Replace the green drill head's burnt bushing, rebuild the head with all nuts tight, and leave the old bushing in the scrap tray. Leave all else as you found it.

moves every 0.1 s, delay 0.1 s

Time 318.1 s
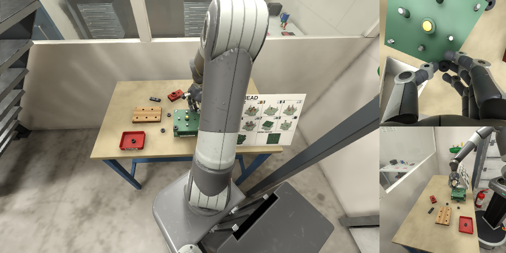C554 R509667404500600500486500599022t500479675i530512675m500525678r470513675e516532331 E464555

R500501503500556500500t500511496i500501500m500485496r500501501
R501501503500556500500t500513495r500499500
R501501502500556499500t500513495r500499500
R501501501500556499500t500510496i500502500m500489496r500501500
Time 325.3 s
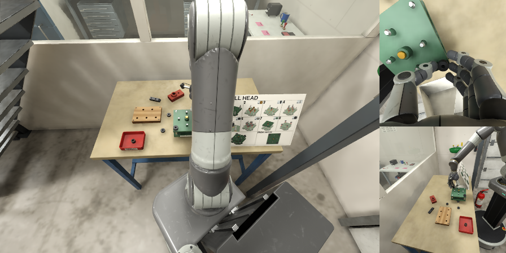C554 R509668404500600499552501586023t500477675i530513676m500523679r470515676e509532331 E464555

R500500502501532500500m500473489
R501499504500532500500t500530485i500495498m500470489r500495498
R502498506500532500500t500523489i500501501m500471489r500501501
R502498507501533500500t500517493i500505503m500474491r500505503
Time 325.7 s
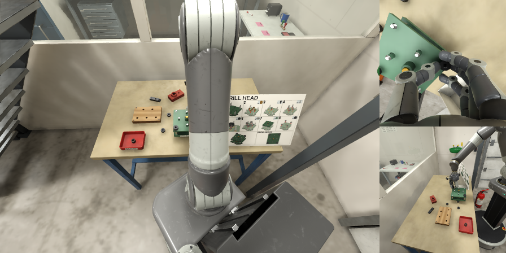C554 R509668403500600499588500547019t500483674i530500671m500525680r470502671e505532331 E464555

R502498508501533500500t500516493i500507503m500481494r500507503
R502499507501533500500
R503499507501531500500t500516493m500482494
R503499508501520500500t500517493i500502501m500482494
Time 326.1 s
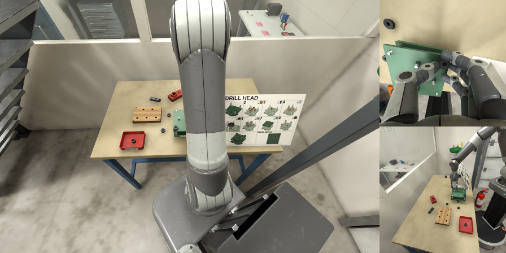C554 R508668403500600500600500506019t500482674i530505673m500524680r470508674e502533331 E464555

R504499507
R504499505501502500500t500519491i500499500m500480493r500499500
hold
R501500501500500500500i500499500
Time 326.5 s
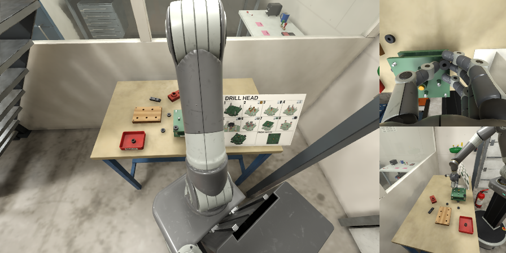C554 R508668403500600500600500494020t500481674i530506674m500525680r470508674e501533331 E464555

hold
Rt500518492
hold
R500500500500500500500
hold
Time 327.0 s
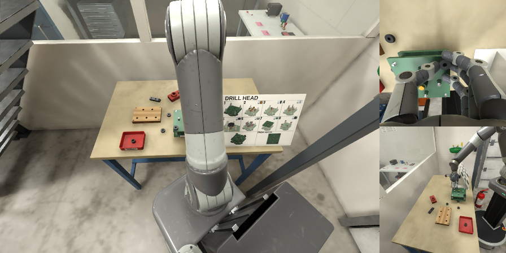C554 R508668403500600500600500495020t500482674i530506674m500525680r470507674e501533330 E464555

Rt500519492i500499500m500478493r500499500
hold
hold
R500500500500500500500
hold
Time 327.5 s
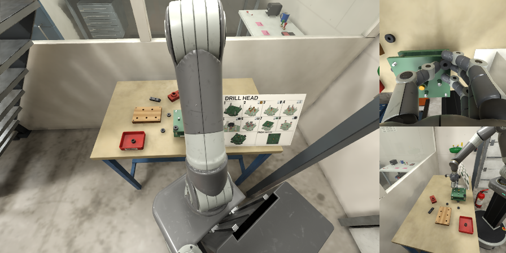C554 R507668403500600500600500495020t500483674i530505674m500526680r470507674e501533330 E464555

hold
hold
R504500503500501501500t500511496m500485496
R506499505500502501500t500502499m500497499
R506499506t500499500i500501500m500501500r500501500
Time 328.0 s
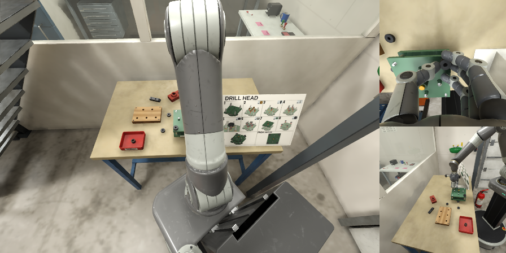C554 R508668403500600499600500495020t500482675i530505674m500526680r470507674e501533330 E464555

Rt500499499i500503500m500503500r500503500
R503500504501500500500t500499499i500505500m500505500r500505500
Rt500497499i500511501m500506499r500511501
Rt500494500i500515503m500501499r500513503
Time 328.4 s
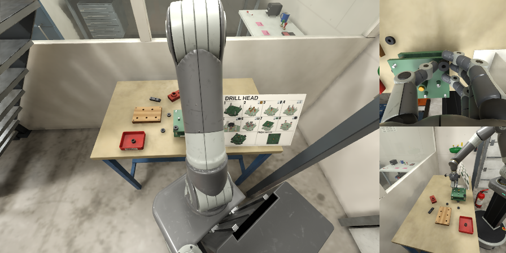C554 R508668404500600500600500494029t500477675i530508674m500529680r470510674e501533330 E464555

Rt500493500i500514503m500497498r500513503
Rt500493501i500510503r500509503
Rt500498501i500506502m500496499
Rt500501501r500503501
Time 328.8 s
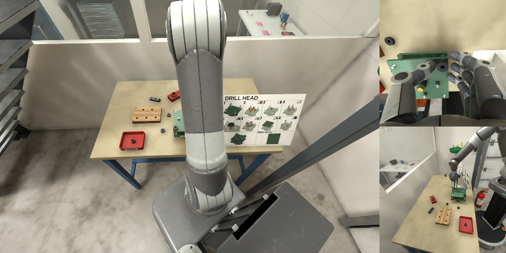C554 R509667404500600500600500494034t500470676i530524678m500527678r470524678e501533331 E464555

hold
Rt500502500i500501500
Ri500501500
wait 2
R499495500
R498488500500499499500t500500499i500502500m500501500r500502500
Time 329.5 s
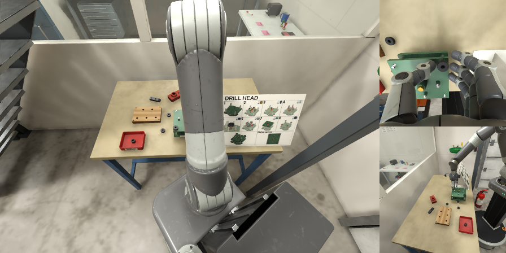C554 R509667404500600500600500494031t500472676i530526678m500526678r470525678e501533330 E464555

R490484502500493499500t500499500
R480485504500487500500
R467490508500478500500
R457495510500470499500
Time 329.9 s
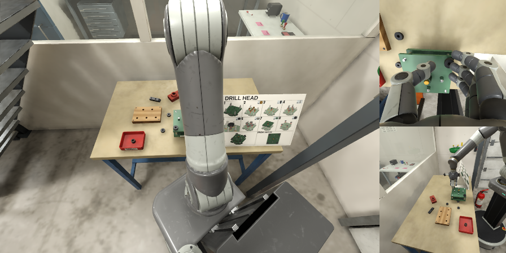C554 R500661406500600500599500514033t500471676i530528678m500527678r470527678e500532327 E464555

R452498511500467499500t500499500
R450501511500466500500
R454508510500465500500
R459517509500465500500
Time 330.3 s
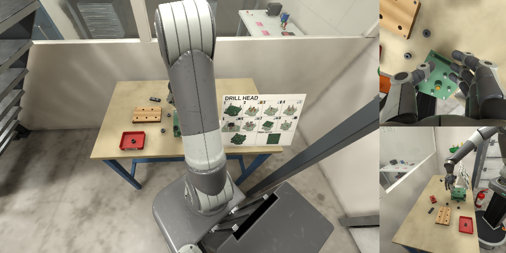C554 R477663411501600500574499568033t500470676i530528678m500527678r470527678e495535332 E464555

R465528508500465500500
R471537507501466500500
R478540505501470501500
R484537503501476501500
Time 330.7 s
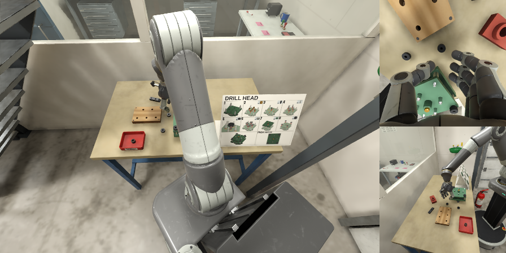C554 R465678414501600501533499594034t500470676i530528678m500527678r470527678e490543342 E464555

R490527502501484501500
R495517501501492501500
R499508500
hold
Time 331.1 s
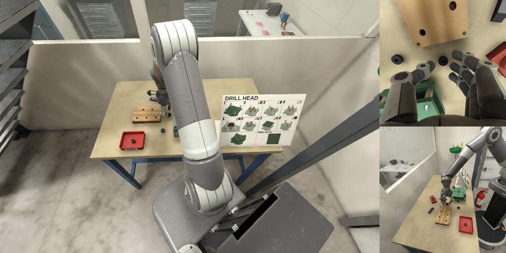C554 R462685414500600502522498598034t500470676i530528678m500527678r470527678e489548347 E464555

R501500500500500500500
R500500500
R500501500
R501505500
R502510501
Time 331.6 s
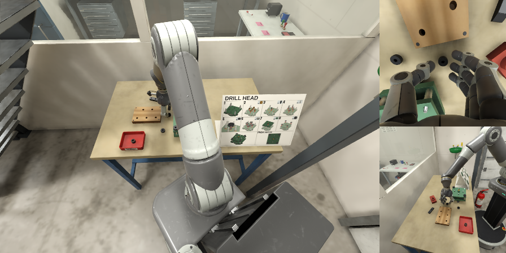C554 R463686415500600502522498598034t500470676i530528678m500527678r470527678e489548347 E464555

R502514501
R501515501
R501512500
R500508500t500504500i500495500m500496500r500496500
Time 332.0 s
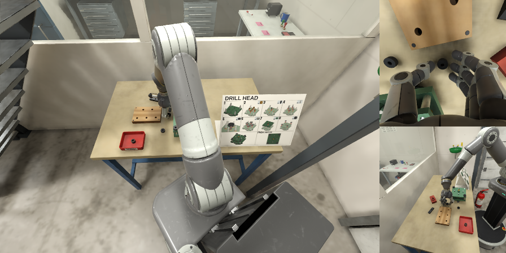C554 R463691415500600501522498598034t500470676i530528678m500527678r470527678e488551350 E464555

R500504500t500510500m500495500r500490500
Ri500494500m500495500r500495500
Rt500505500i500494500m500495500r500495500
Rt500500499i500494500m500499500r500497500
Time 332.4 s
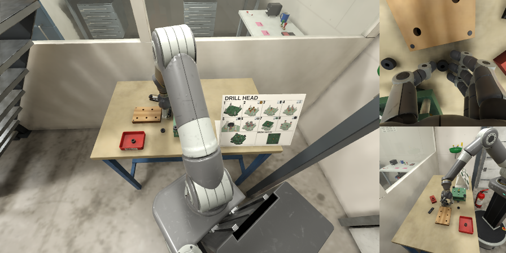C554 R463692415500600501522499598025t500475676i530522678m500524679r470521678e488552351 E464555

Rt500503499i500499499m500498499r500499500
Rt500507498i500500499m500497499r500498500
Rr500499499
Rm500497499
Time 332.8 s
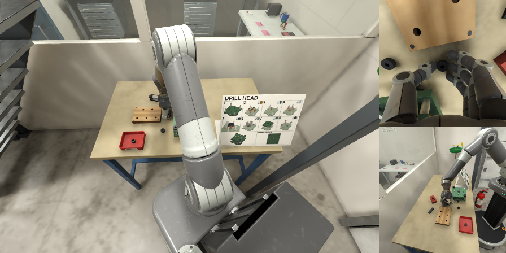C554 R463692415500600501522499598024t500476676i530520677m500523678r470518678e488552351 E464555

R500501501i500499500m500496499
R501494501
R501484501
R500467500m500494498
